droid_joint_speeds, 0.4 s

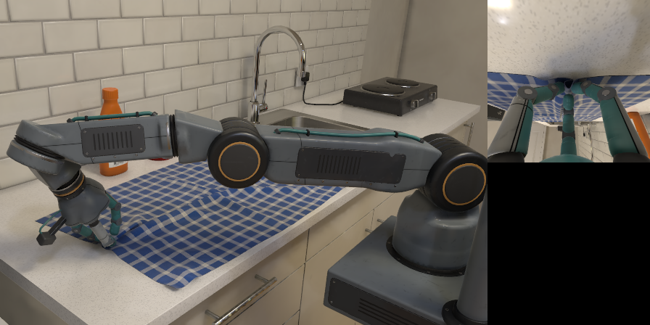R joints -46 79 17 -71 131 21, 562 384 928, 4 -50 -87, 90 -35 25, 12, tips 0 -15 145, 11 6 145, -12 7 145. Torso joints 536. Camera -139 882 1412, 56 -74 -36, -78 -62 5

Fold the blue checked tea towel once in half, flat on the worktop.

[-0.01, 0.03, 0.00, 0.04, -0.05, 0.05, 0.99, 0.000, 0.005, -0.002, -0.004, -0.001, -0.002, 0.003, -0.001, -0.001, 0.017]
